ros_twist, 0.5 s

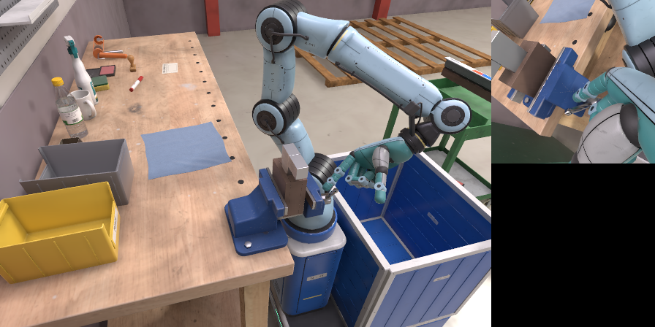R 275 231 122, 67 58 -47, 40 -81 -43, 78, tips 18 -13 147, 25 124 148, 7 42 86, -10 39 79, -22 37 81. Camera 636 685 639, -18 -75 -63, -97 25 -2

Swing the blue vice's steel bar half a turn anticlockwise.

twist: {linear: {x: -0.001, y: 0.070, z: -0.048}, angular: {x: -0.08, y: -0.03, z: 0.01}}
gripper: {position: 0.078}
thumb: {thumb_x: 0.000, thumb_y: 0.000, thumb_z: 0.000}
index: {index_x: 0.000, index_y: 0.000, index_z: 0.000}
middle: {middle_x: 0.000, middle_y: 0.000, middle_z: 0.000}
ring: {ring_x: 0.000, ring_y: 0.000, ring_z: 0.000}
little: {little_x: -0.002, little_y: 0.006, little_z: -0.010}
